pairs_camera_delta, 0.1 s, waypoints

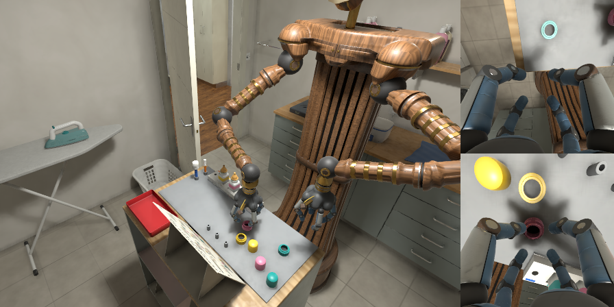R 81 313 1278, -2 81 58, -38 -55 74, 65, tips 0 -42 179, 42 0 179, 0 42 179, -42 0 179. L 358 282 1121, -3 82 57, -99 -9 8, 65, tips 0 42 179, 42 0 179, 0 -42 179, -42 0 179. Base. Camera 1058, 2 -82 -57

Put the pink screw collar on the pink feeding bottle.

R: position x=+8 y=+10 z=-4 rotation rx=-0.7 ry=+0.3 rz=+0.2 grip=-1 thumb thumb_x=+0 thumb_y=+0 thumb_z=+0 index index_x=+1 index_y=+0 index_z=+0 middle middle_x=+0 middle_y=+0 middle_z=+1 ring ring_x=+1 ring_y=+0 ring_z=+0 | L: position x=-1 y=+0 z=+0 rotation rx=-0.2 ry=+0.2 rz=-0.1 grip=-1 thumb thumb_x=+0 thumb_y=-1 thumb_z=+0 index index_x=+0 index_y=+0 index_z=+0 middle middle_x=+0 middle_y=+0 middle_z=+0 ring ring_x=+1 ring_y=+0 ring_z=+0 | base forward=+0 left=+1 turn_left=+0.0
